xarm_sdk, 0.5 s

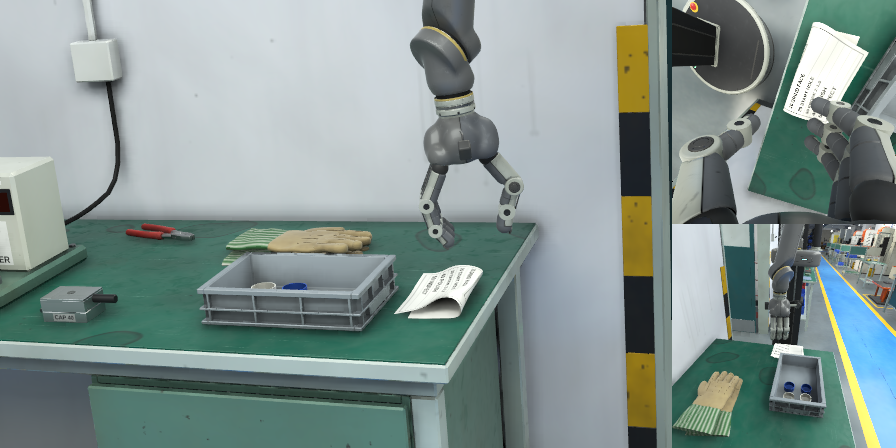R 479 -1 922, -9 -2 -100, 96 27 -9, 64, tips 0 -45 176, 30 44 179, 0 43 178, -30 43 178. Camera 54 1615 1418, 36 -89 -27, -93 -35 -10
arm.set_servo_cartesian([478.9, -1.1, 922.3, -174.8, -0.5, 105.4])
arm.set_gripper_position(360)
arm.move_thumb(0.0, -44.9, 176.4)
arm.move_index(30.3, 43.8, 178.6)
arm.move_middle(0.0, 42.9, 178.3)
arm.move_ring(-30.3, 42.9, 178.4)

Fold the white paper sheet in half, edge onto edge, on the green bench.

arm.set_servo_cartesian([487.4, 16.6, 913.5, -176.6, -1.1, 126.2])
arm.set_gripper_position(556)
arm.move_thumb(0.0, -62.2, 176.2)
arm.move_index(30.3, 60.7, 178.6)
arm.move_middle(0.0, 60.3, 178.3)
arm.move_ring(-30.3, 60.4, 178.4)
